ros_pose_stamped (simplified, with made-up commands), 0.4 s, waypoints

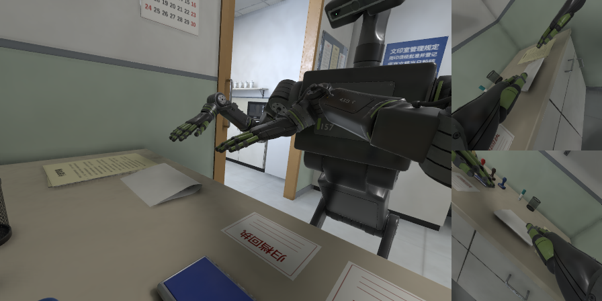R 258 -438 891, 18 9 -98, 96 18 20, 30, tips 56 104 75, 26 143 98, 4 153 102, -18 145 98, -40 123 85. L 276 -155 903, 10 -16 -98, -71 68 -19, 30, tips 56 -104 75, 27 -144 97, 4 -153 102, -18 -145 97, -40 -124 84. Camera 700 153 1055, -69 -69 -23, -71 70 6
right_pose: {position: {x: 0.2579, y: -0.4376, z: 0.8905}, orientation: {x: 0.632, y: 0.768, z: 0.092, w: 0.044}}
right_gripper: {position: 0.0296}
right_thumb: {thumb_x: 0.0558, thumb_y: 0.1036, thumb_z: 0.0746}
right_index: {index_x: 0.0263, index_y: 0.1430, index_z: 0.0980}
right_middle: {middle_x: 0.0044, middle_y: 0.1534, middle_z: 0.1020}
right_ring: {ring_x: -0.0181, ring_y: 0.1446, ring_z: 0.0975}
right_little: {little_x: -0.0400, little_y: 0.1227, little_z: 0.0853}
left_pose: {position: {x: 0.2756, y: -0.1549, z: 0.9028}, orientation: {x: -0.388, y: 0.916, z: -0.096, w: 0.016}}
left_gripper: {position: 0.0297}
left_thumb: {thumb_x: 0.0559, thumb_y: -0.1036, thumb_z: 0.0747}
left_index: {index_x: 0.0269, index_y: -0.1436, index_z: 0.0971}
left_middle: {middle_x: 0.0042, middle_y: -0.1531, middle_z: 0.1020}
left_ring: {ring_x: -0.0176, ring_y: -0.1446, ring_z: 0.0971}
left_little: {little_x: -0.0398, little_y: -0.1238, little_z: 0.0845}

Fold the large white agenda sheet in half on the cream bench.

right_pose: {position: {x: 0.2229, y: -0.4667, z: 0.9090}, orientation: {x: 0.633, y: 0.769, z: 0.081, w: 0.038}}
right_gripper: {position: 0.0290}
right_thumb: {thumb_x: 0.0559, thumb_y: 0.1036, thumb_z: 0.0746}
right_index: {index_x: 0.0263, index_y: 0.1439, index_z: 0.0973}
right_middle: {middle_x: 0.0044, middle_y: 0.1528, middle_z: 0.1026}
right_ring: {ring_x: -0.0181, ring_y: 0.1445, ring_z: 0.0977}
right_little: {little_x: -0.0400, little_y: 0.1219, little_z: 0.0858}
left_pose: {position: {x: 0.2554, y: -0.1216, z: 0.9196}, orientation: {x: -0.389, y: 0.917, z: -0.087, w: 0.013}}
left_gripper: {position: 0.0295}
left_thumb: {thumb_x: 0.0549, thumb_y: -0.1034, thumb_z: 0.0754}
left_index: {index_x: 0.0273, index_y: -0.1433, index_z: 0.0966}
left_middle: {middle_x: 0.0040, middle_y: -0.1526, middle_z: 0.1023}
left_ring: {ring_x: -0.0176, ring_y: -0.1447, ring_z: 0.0970}
left_little: {little_x: -0.0400, little_y: -0.1248, little_z: 0.0836}
